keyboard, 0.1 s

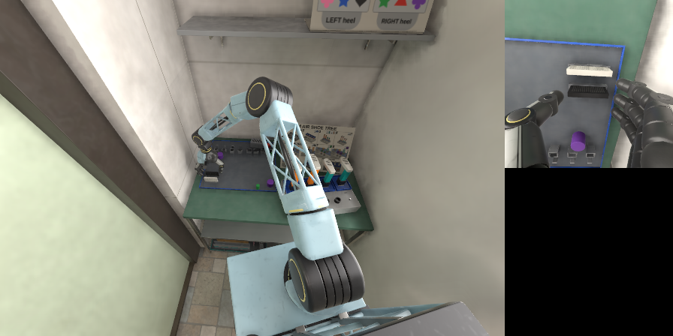R -256 880 711, -2 100 0, -100 -2 5, 91, tips 0 -58 176, 30 56 178, 0 56 178, -30 56 178. Base. Camera 952, 0 77 64, 100 0 0

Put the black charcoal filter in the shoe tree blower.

> a1 f6 w1
